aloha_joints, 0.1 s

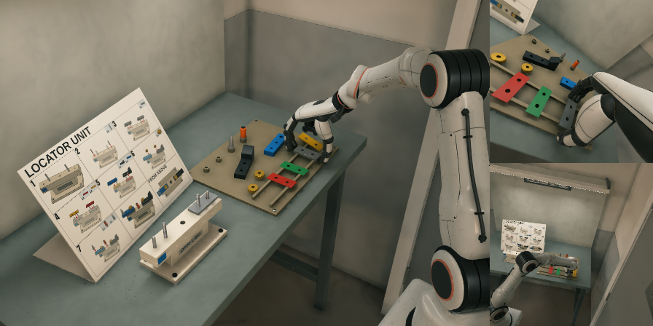R joints 39 29 95 35 41 -85, 636 -336 25, 2 0 -100, 100 4 2, 92, tips 21 10 177, 34 123 178, 9 123 178, -14 57 93, -30 56 85. Torso joints 455. Camera -33 748 882, 52 -62 -58, -76 -65 0
[0.689, 0.499, 1.654, 0.607, 0.708, -1.484, 0.67, 0.021, 0.010, 0.177, 0.034, 0.123, 0.178, 0.009, 0.123, 0.178, -0.014, 0.057, 0.093, -0.030, 0.056, 0.085, 0.455]

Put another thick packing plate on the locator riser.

[0.689, 0.498, 1.655, 0.607, 0.708, -1.483, 0.61, 0.021, 0.014, 0.177, 0.034, 0.119, 0.178, 0.009, 0.118, 0.178, -0.014, 0.057, 0.094, -0.030, 0.055, 0.085, 0.455]
